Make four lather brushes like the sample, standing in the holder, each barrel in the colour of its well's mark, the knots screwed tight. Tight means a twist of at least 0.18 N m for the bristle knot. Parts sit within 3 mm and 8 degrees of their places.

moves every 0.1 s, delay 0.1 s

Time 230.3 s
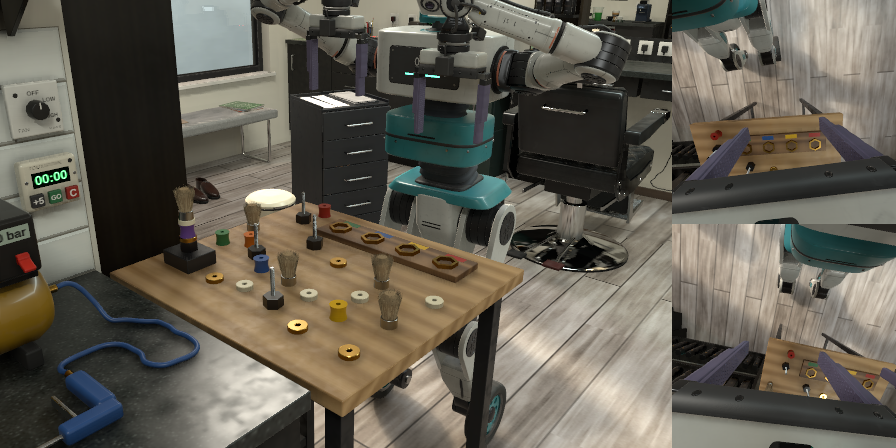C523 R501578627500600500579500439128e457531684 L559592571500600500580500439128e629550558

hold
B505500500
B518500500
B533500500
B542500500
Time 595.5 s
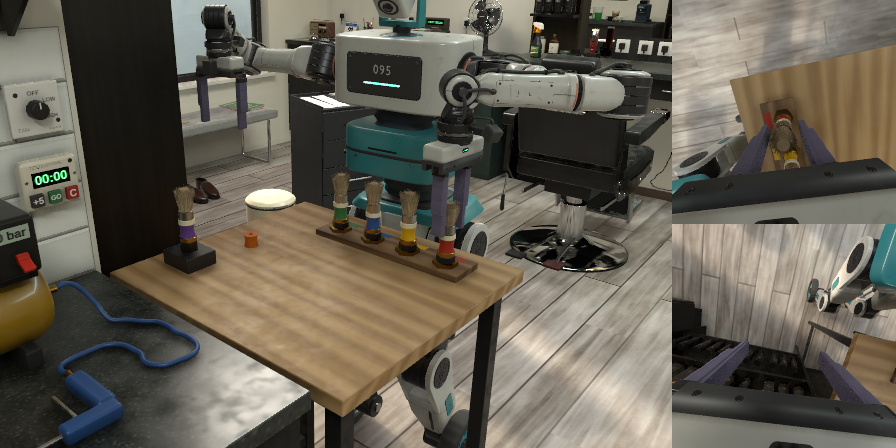C523 R426605656500600500579500439128e437571722 L554626523499600499438499422054e629562529

L500501501500447500500e499497500
L500500501500447500500e499496500
L500499501501447500500e500498500
L500500500501447500500e500499500
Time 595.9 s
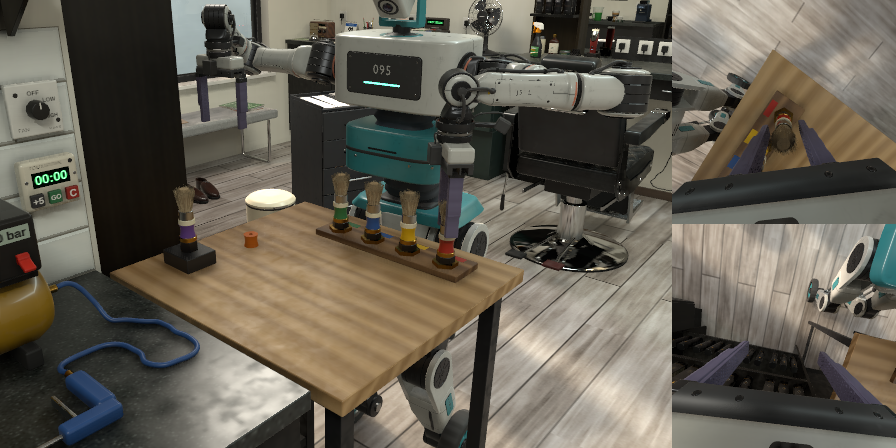C523 R426605656500600500579500439128e437570722 L554626523500600499514499401054e629561529

L500500500500447500500
L500500500500447500500
L500500500500447500500
L500500499500447500500
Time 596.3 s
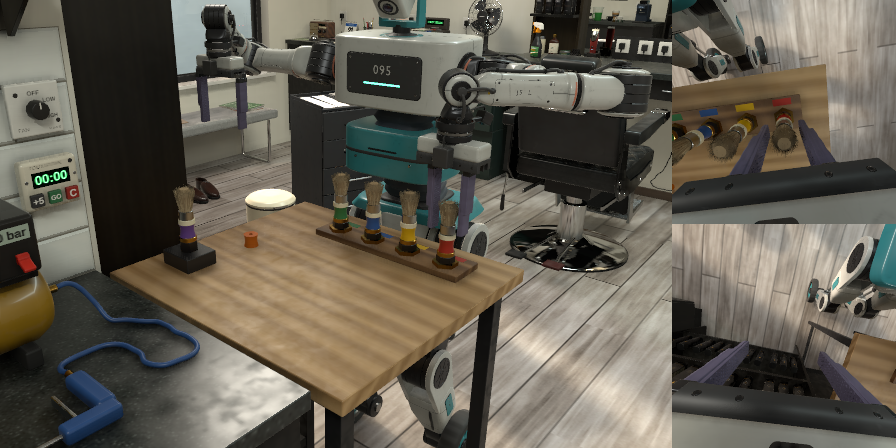C523 R426605656500600500579500439128e437571722 L554626524500600500581500442054e629561529

L500500500500447500500e499497500
L500500500500447500500e501496501
L500499500500447500500e500498500
L500499499500447500500
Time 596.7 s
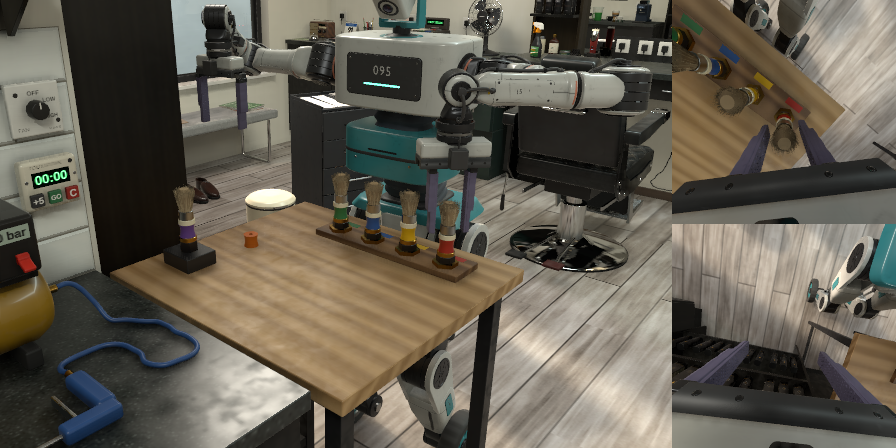C523 R427605656500600500579500439128e437571722 L554626524501600500600499509054e629560529

L500500499500447500500
L500501500500449500500
L499500500500458500500
L500500501500470501500
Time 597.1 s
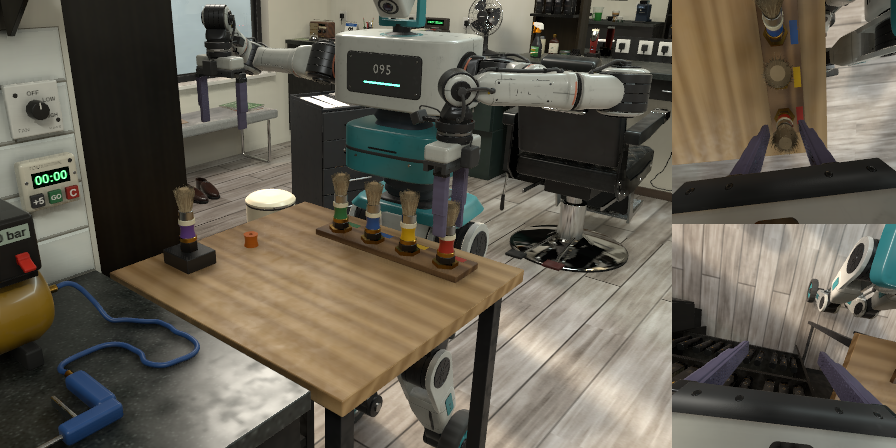C523 R427605656500600500579500439128e437570722 L554626524501600500557499582054e628561529

L500500501500484501500e501497502
hold
hold
L500500500500501500496
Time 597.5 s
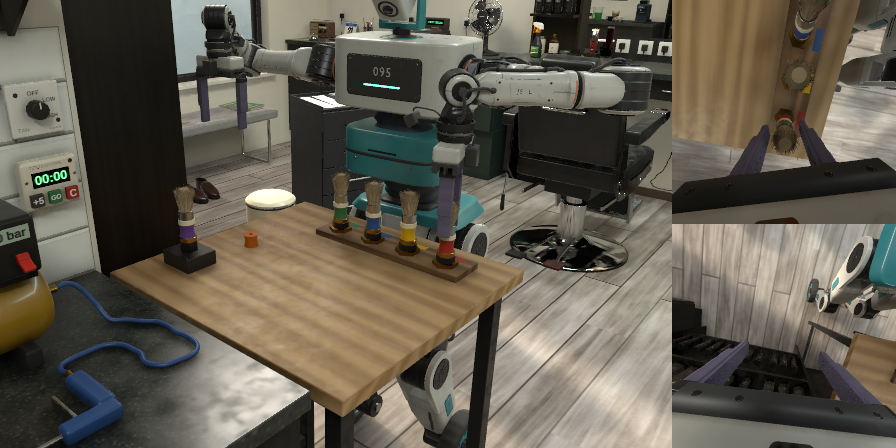C523 R426605656500600500579500439128e437571722 L554626524500600500538500592054e629560529

hold
hold
hold
hold
L500500500500500500496
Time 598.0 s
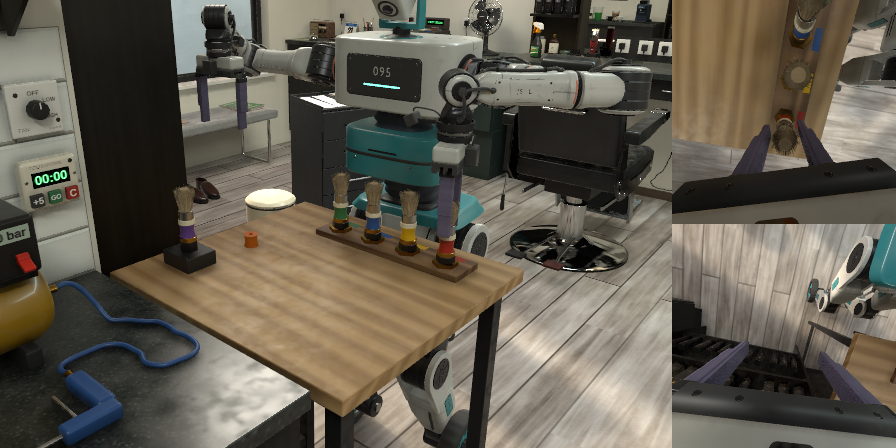C523 R426605656500600500579500439128e437571722 L554626524500600500539500592050e629560529

hold
L500500500500500500496
hold
L500500500500500500496
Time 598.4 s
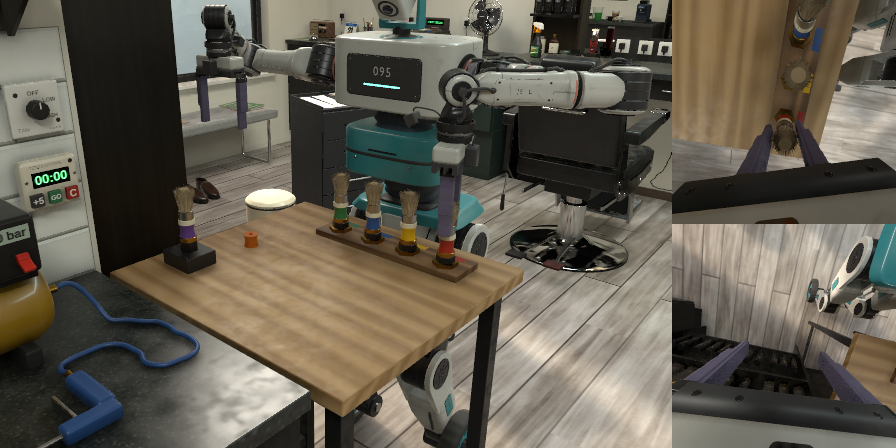C523 R427605656500600500579500439128e437571722 L554626524500600500539500592042e629560529

hold
L500500500500500500496
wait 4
L500500500500512500500
L500500499500526500500
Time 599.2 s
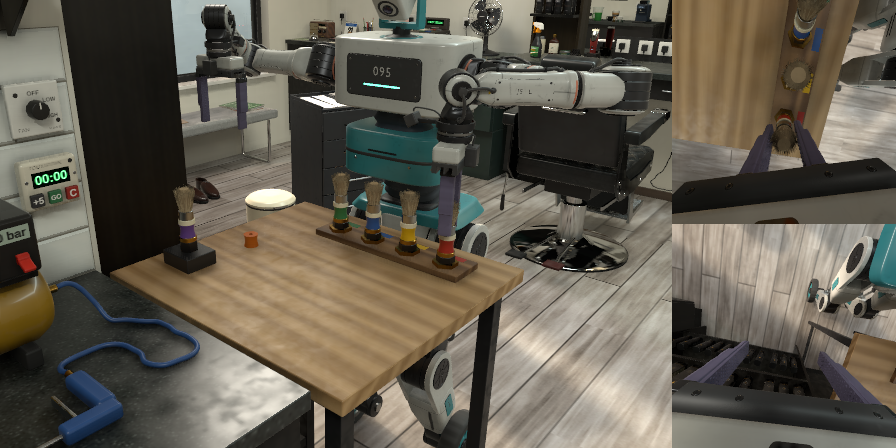C523 R426605656500600500579500439128e437571722 L554626524500600500539500592038e629560529

L500500499500538500500
L500500500500547500500
L500500500499551500500
L500500500500552500500e500498500
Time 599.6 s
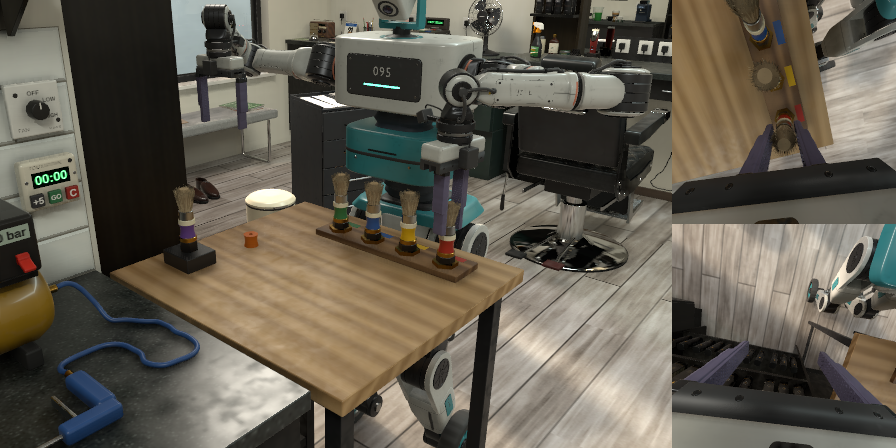C523 R427605656500600500579500439128e437571722 L554626524500600501581500559038e629561529

L500500500500552500500e499497500
L500500500500552500500e498499499
L500500501500553500500e498500499
L500500501500553500500
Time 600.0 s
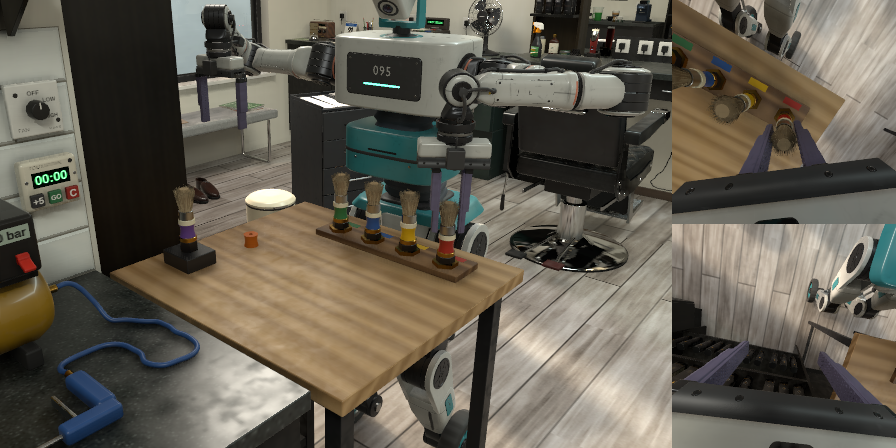C523 R426605656500600500579500439128e437571722 L554626524500600500599500483038e629561529

L500501500499552500500
L500501499499552500500
L501501499500552499500
L501501499500552499500
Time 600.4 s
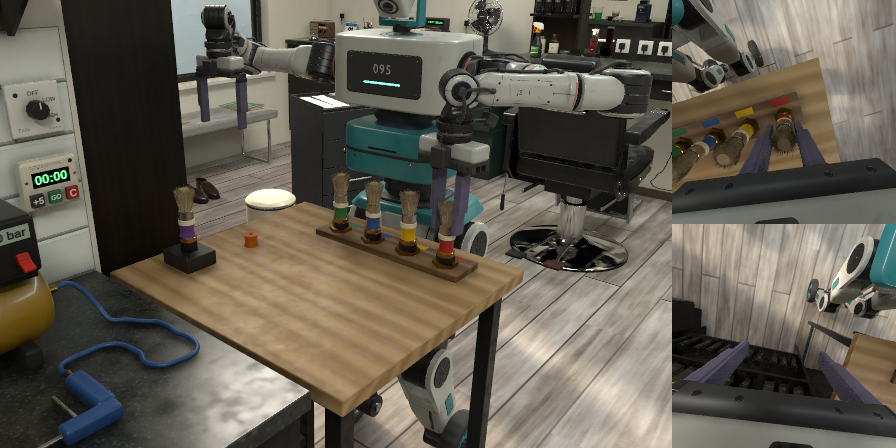C523 R427605656500600500579500439128e437570722 L554626524500600500556500417038e629561529

L500501499500552500500e499498500
L500501499499552500500e499497500
L499501499499552500500e500499500
L499501500499553500500
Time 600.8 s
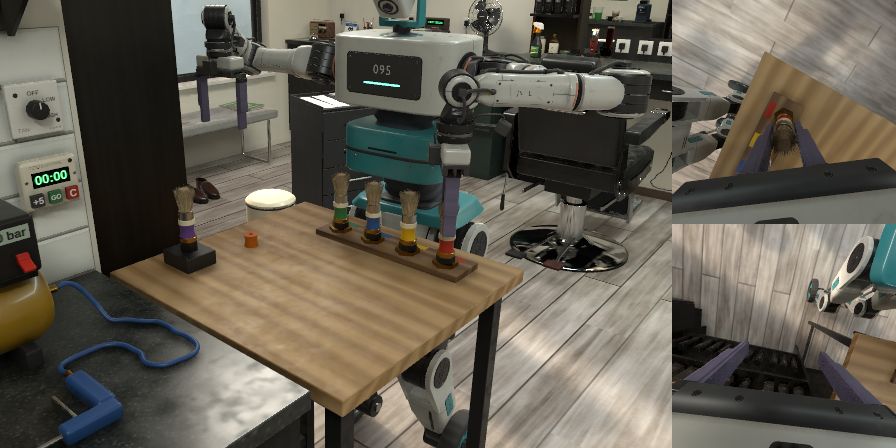C523 R427605656500600500579500439128e437570722 L554626523500600501491501400038e629561529

L500501500500553500500
L500501500500552500500
L500501500500552500500
L500501500500552500500e501499500
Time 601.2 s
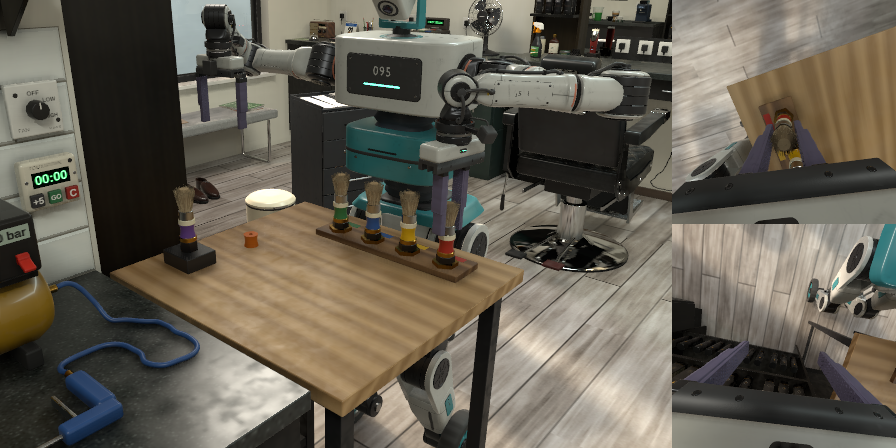C523 R426605656500600500579500439128e437571722 L553626524500600500416500445038e628562529

L500501500500552500500e502498501
L500501500500552500500e501500500
L500501500500552500500e500502500
L500501500500552500500e500500500
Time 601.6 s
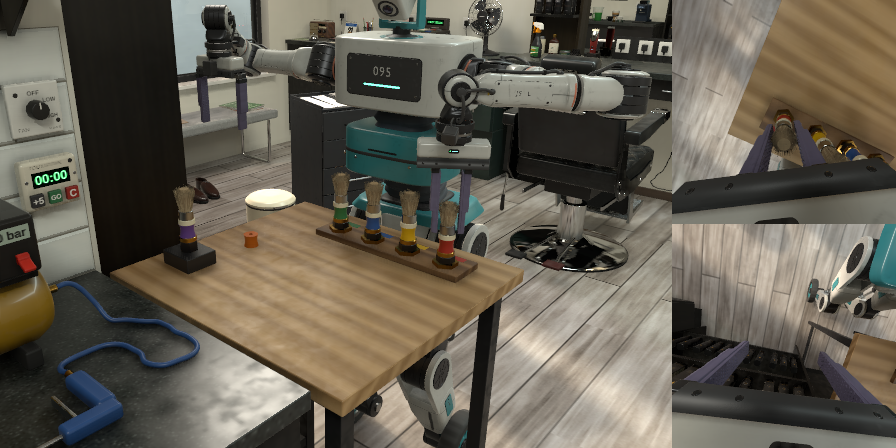C523 R426605656500600500579500439128e437571722 L553626524500600500402500522038e628562529

L500501500500552500500e500501500
L500501500500551500500
L500501500500543500500
L500501499500531500500
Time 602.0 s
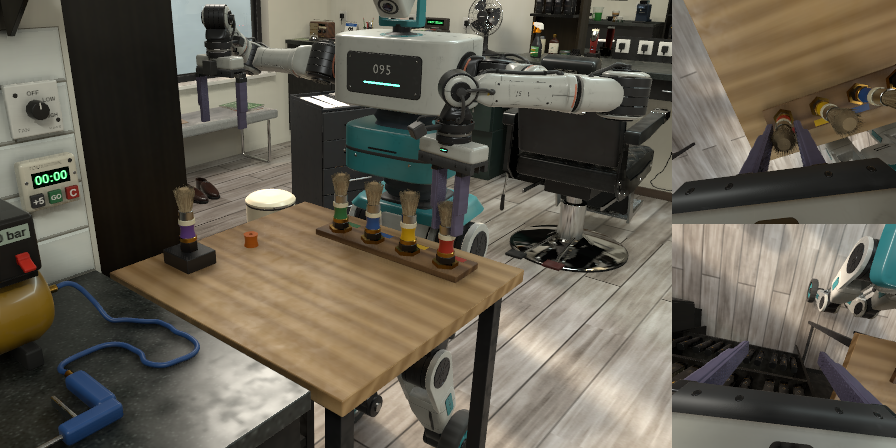C523 R426605656500600500579500439128e437570722 L553626524500600500439500579038e629562529

L500501499500517499500
hold
hold
L500501499500500500516
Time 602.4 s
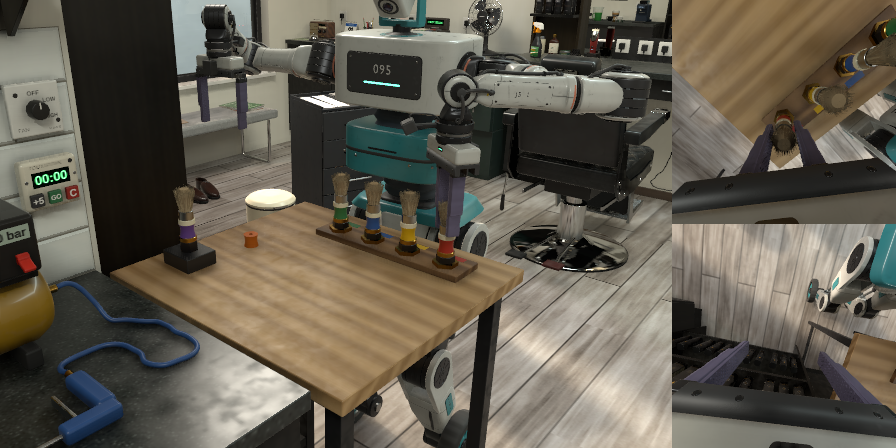C523 R427605656500600500579500439128e437570722 L553626524500600501474500597038e628563529

hold
hold
hold
L500500500
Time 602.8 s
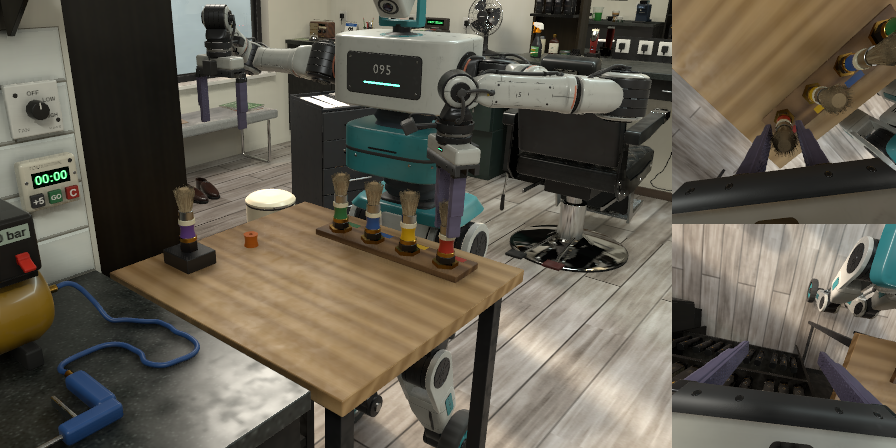C523 R427605656500600500579500439128e437570722 L553627524500600501474499597054e628563529

hold
L500499500500498500500
L500499500500492500500
L501499500500483500500
L501500500500467500500
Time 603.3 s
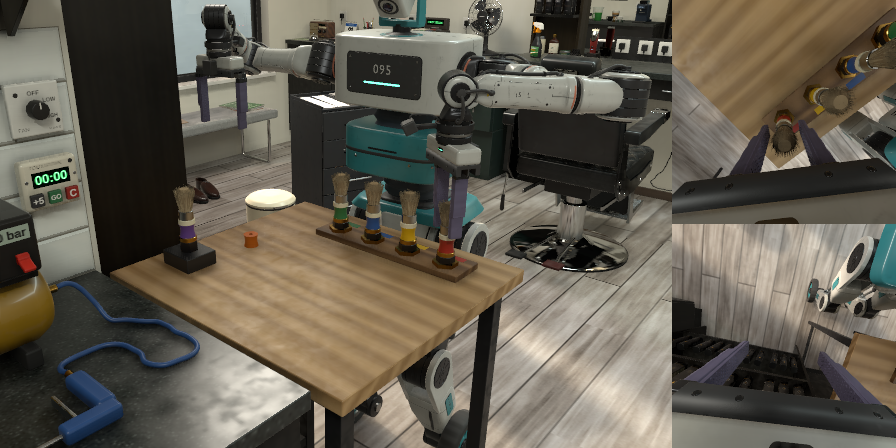C523 R426605656500600500579500439128e437570722 L553626524500600501469499595054e628563529

L501500500500454500500e501497501
L500500500500448500500e501496501
L500500500500447500500e499498500
L500500500500447500500
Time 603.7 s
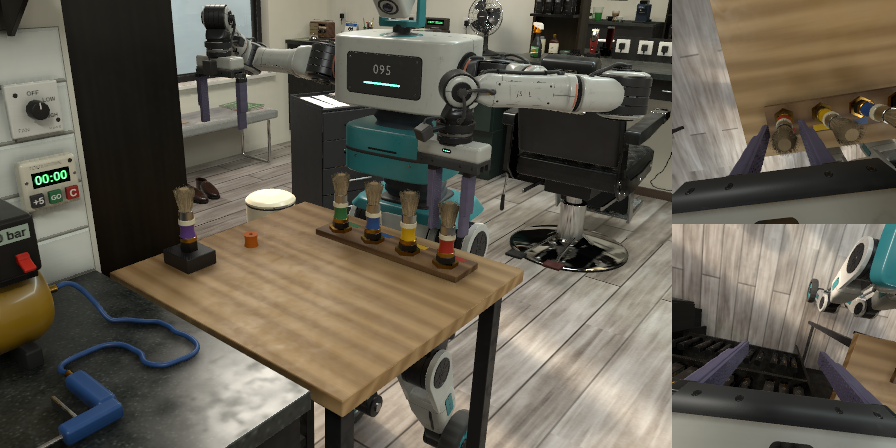C523 R427605656500600500579500439128e437571722 L554626524500600501419499559054e629562529

L501500500499447500500
L501500500500447500500
L500500499500447500500
L500501499500447500500e498497500
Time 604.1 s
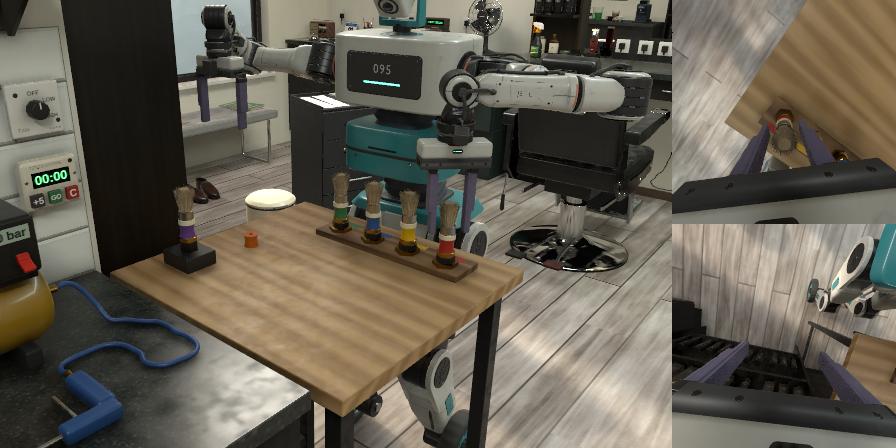C523 R427605656500600500579500439128e437570722 L554626524499600500402499482054e629562529

L500500500500447500500e498496500
L499500500500446500500e499498500
L500500500500447500500e499499500
L500500500500447500500e500499500
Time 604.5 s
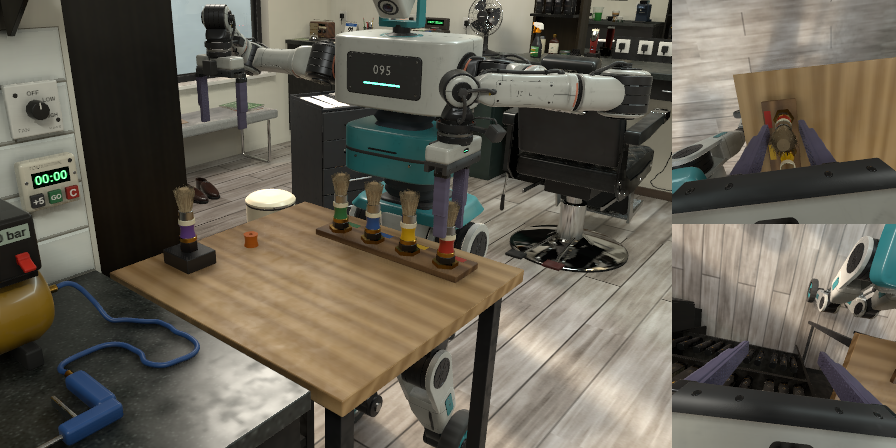C523 R426605656500600500579500439128e437571722 L554627523500600499446499416054e629561529

L500500500500447500500
L500500500500447500500
L500500500500447500500
L500500500500447500500
